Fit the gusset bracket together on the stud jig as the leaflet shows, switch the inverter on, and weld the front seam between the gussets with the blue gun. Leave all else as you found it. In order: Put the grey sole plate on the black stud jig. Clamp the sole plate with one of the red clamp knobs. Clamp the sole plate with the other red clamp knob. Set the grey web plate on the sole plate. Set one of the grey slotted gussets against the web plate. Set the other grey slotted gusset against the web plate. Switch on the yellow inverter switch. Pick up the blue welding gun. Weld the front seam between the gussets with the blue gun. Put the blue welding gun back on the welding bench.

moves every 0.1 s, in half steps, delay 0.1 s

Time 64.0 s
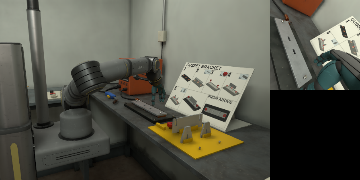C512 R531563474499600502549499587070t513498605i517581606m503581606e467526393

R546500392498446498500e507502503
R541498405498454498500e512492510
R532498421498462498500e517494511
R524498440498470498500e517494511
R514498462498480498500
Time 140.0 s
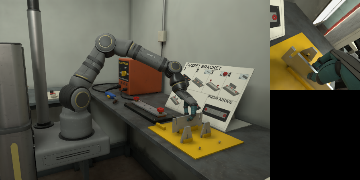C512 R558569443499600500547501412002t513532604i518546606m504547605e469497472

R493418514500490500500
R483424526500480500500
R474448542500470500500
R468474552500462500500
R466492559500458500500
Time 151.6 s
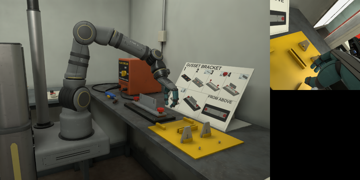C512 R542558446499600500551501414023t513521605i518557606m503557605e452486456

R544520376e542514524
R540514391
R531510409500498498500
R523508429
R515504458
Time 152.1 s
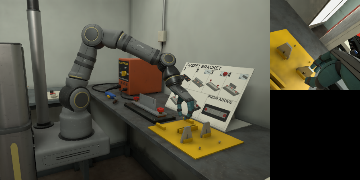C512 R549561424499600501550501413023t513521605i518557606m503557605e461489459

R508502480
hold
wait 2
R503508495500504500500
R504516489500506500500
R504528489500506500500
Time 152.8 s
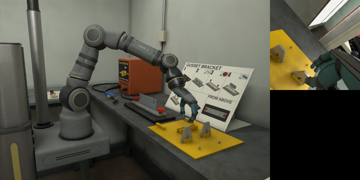C512 R550562421500600500550501413023t513521605i518557606m503557605e463490459

R505534493502504500500
R502534498
R500530500
R500518502
hold
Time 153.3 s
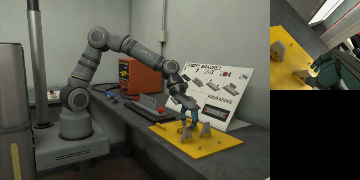C512 R550569420500600501547501412023t513521605i518557606m503557605e466492461

hold
hold
Rt500505500i500496500m500497500
Rt500507500i500494500m500495500
Ri500494500m500495500
Rt500506500i500494500m500495500
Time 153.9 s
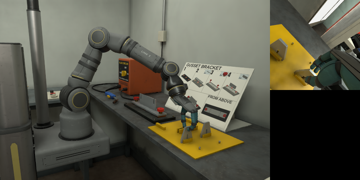C512 R551569420500600501547501412015t513526605i518553606m503554605e466492461

Rt500506500i500494500m500495500
Rt500505500i500494500m500495500
Rt500506500i500493500m500495500
Rt500501499i500498499m500495500
Rt500504499i499496499m500499500
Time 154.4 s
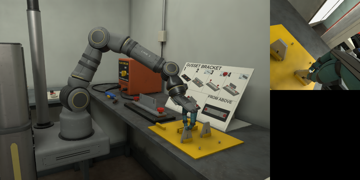C512 R551569420500600501547501412003t513531606i518547607m503547606e466492461

Rt500511496i499493497m500498498
Rt501517494i499489496m500497497
Rt502520492i499487495m500495497
hold
hold
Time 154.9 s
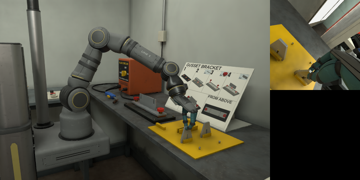C512 R551569420500600501547501412001t513533605i518546606m503547605e466492461

R502482500
R500462500
R498440509
R493430524
R484438557
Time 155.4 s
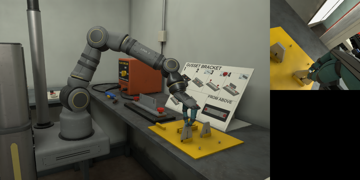C512 R550563421500600501548501412001t513533605i518546606m503547605e463490459

R475450590
R468464617498502500500
R467468630
R468470634
R466470636
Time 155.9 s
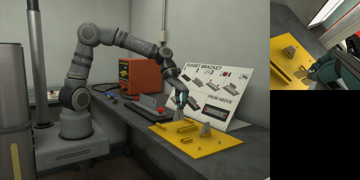C512 R545553441500600500547500412001t513533605i518546606m503547605e454487457

R466470634
R466470634
R466470632
R465470630
R461478623
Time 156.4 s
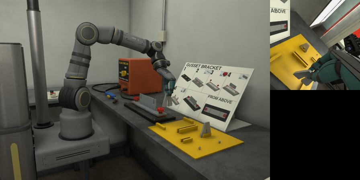C512 R538547469500600500547500412001t513533605i518546606m503547605e451487461

R459486613500500502500
R460496597
R465500581
R472506557
R480510539
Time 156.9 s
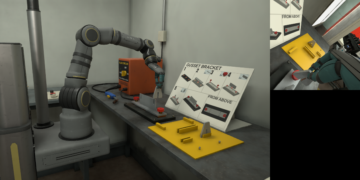C512 R530545491500600500547500412001t513533605i518546606m503547605e451489468

R490510519
hold
hold
Ri498486494
hold
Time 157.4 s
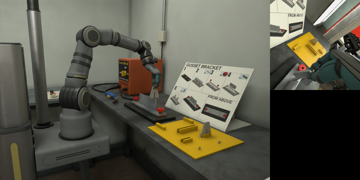C512 R528547494500600500547500412001t513533605i518546606m503547605e451489469

hold
hold
hold
R503500497
hold
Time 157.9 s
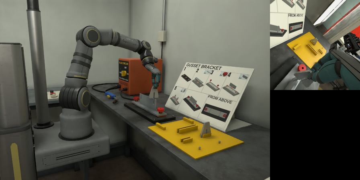C512 R528547494500600500547500412001t512533605i515546606m503547605e451489469

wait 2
R500498500
hold
R500498500500498498500
R500498502499496496500
R499498504498494492500
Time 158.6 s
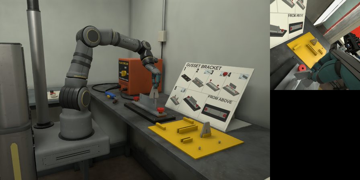C512 R528547494500600500547500412001t512533605i515546606m503547605e451489469

R497498507498492492500
R497500505499494494500
R498502502
R500508502
R502516502
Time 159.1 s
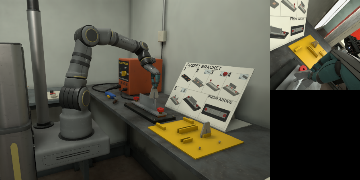C512 R527547495504600499551497414001t512533605i515546606m503547605e450489468

R502524502
R500528500
R500526500
R500522500
R502516500
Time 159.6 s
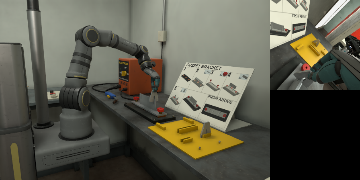C512 R527552496504600499551497414001t512533605i515546606m503547605e450489469

hold
Rt502518493
hold
hold
R502500498
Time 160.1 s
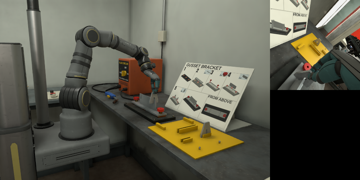C512 R527554496504600499551497414001t511533605i515546606m503547605e450489469

R503504497500500498500
R503508495
R503510497
R502510498
R502514498
R502518498
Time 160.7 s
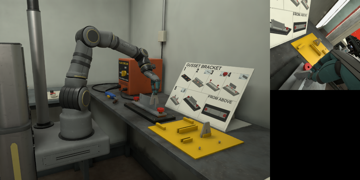C512 R528555495505600499550496414001t511533605i515546606m503547605e450489469

R502520500
R502520500
R502516500i502485493m500496498
R502512500
R500508500
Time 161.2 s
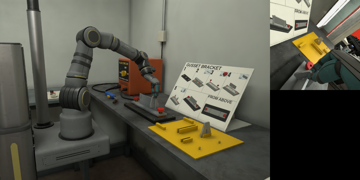C512 R528559495505600499550496414001t511533605i515546606m503547605e451490471

Ri500488495
hold
hold
R502500500i497489496m501495498
hold
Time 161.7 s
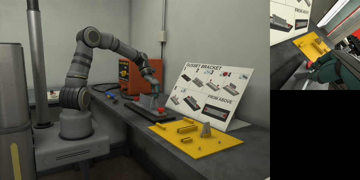C512 R528560495505600499550497414001t511533605i520545606m502547605e451490471

hold
Rt504517494i499487495
hold
hold
hold
Rt504518493i497489495
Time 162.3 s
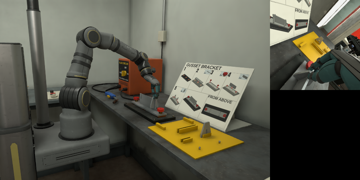C512 R528560495505600499550496414001t512533605i520545606m503548605e451490471

Rt504517493
Rt502508497i498495498m500497499
Rt500499500i501500500m500501500
Ri501501500
Rt500498500i501501500m500502500
Rt500498500i500502500m500502500
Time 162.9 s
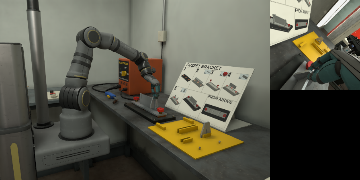C512 R528560495505600499550497414004t512532605i521547606m503549606e451490471

Rt500496500i500503500m500503500
Rt501490500i499509499m500508500
Rt501487499i499510499m500509500
Rt501487499i498507499m500506500
Rt501491499m500501500
